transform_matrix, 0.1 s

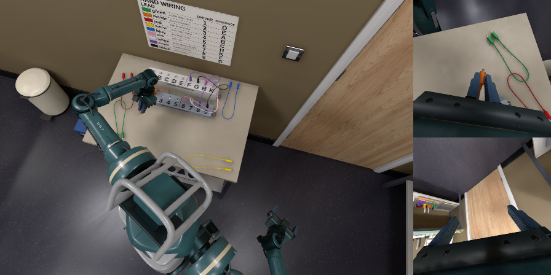R 410 -329 98, 71 0 -71, 0 100 0, 110. L 265 510 119, -45 -2 -89, -6 100 1, 12. Base. Camera 63 -134 1344, 26 24 -93, 74 -68 3
right matrix: -0.707 -0.004 0.708 0.410 -0.003 1.000 0.002 -0.329 -0.708 0.000 -0.707 0.098; gripper: 0.110
left matrix: -0.892 -0.056 -0.448 0.265 -0.052 0.998 -0.021 0.510 0.448 0.005 -0.894 0.119; gripper: 0.012
base: 0.000 0.000 0.000

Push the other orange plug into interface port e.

right matrix: -0.707 -0.004 0.708 0.410 -0.003 1.000 0.003 -0.329 -0.708 0.000 -0.707 0.099
left matrix: -0.950 -0.013 -0.312 0.283 -0.013 1.000 -0.004 0.509 0.312 0.000 -0.950 0.141; gripper: 0.000
